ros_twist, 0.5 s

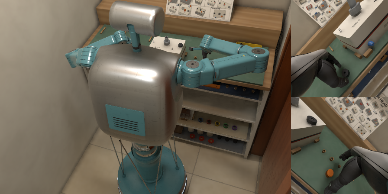R 494 -238 882, 0 0 -100, 100 0 0, 96, tips 15 -12 123, 21 102 125, 4 105 125. L 481 198 848, 0 0 -100, -98 18 0, 26, tips 15 -18 125, 15 -75 126, 7 -43 75. Base. Camera -765 -413 1984, 60 29 -74, 32 -94 -10

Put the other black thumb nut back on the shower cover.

right_twist: {linear: {x: 0.000, y: 0.000, z: 0.000}, angular: {x: 0.00, y: 0.00, z: 0.00}}
right_gripper: {position: 0.096}
right_thumb: {thumb_x: 0.000, thumb_y: 0.000, thumb_z: 0.000}
right_index: {index_x: 0.000, index_y: 0.000, index_z: 0.000}
right_middle: {middle_x: 0.000, middle_y: 0.000, middle_z: 0.000}
left_twist: {linear: {x: 0.002, y: -0.005, z: -0.028}, angular: {x: 0.02, y: -0.02, z: 0.00}}
left_gripper: {position: 0.020}
left_thumb: {thumb_x: 0.000, thumb_y: -0.005, thumb_z: 0.001}
left_index: {index_x: 0.001, index_y: 0.002, index_z: 0.001}
left_middle: {middle_x: 0.000, middle_y: 0.000, middle_z: 0.000}
cmd_vel: {linear: {x: 0.000, y: 0.000}, angular: {z: 0.000}}
